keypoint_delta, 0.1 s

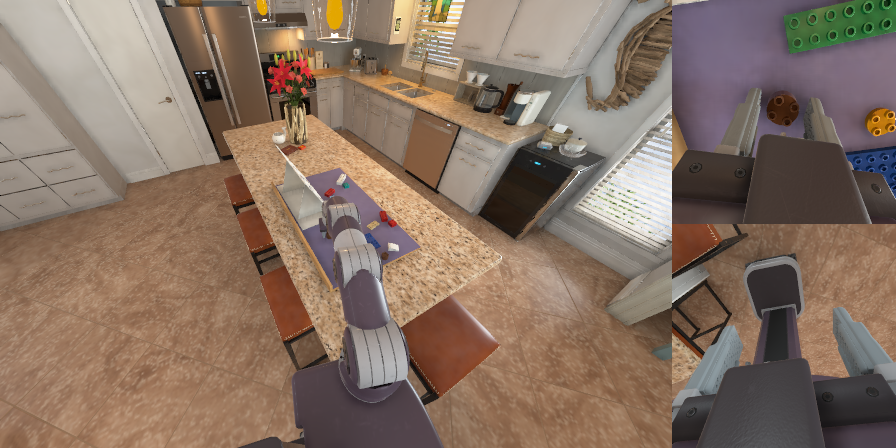R 406 523 -102, 0 100 0, 24 0 -97, 94. L -32 790 727, -5 96 29, 98 0 18, 46. Base. Head 76 45. Camera 1743, 0 71 71, 100 0 0

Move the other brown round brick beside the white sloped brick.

R500500500 L500500500461500493539500507
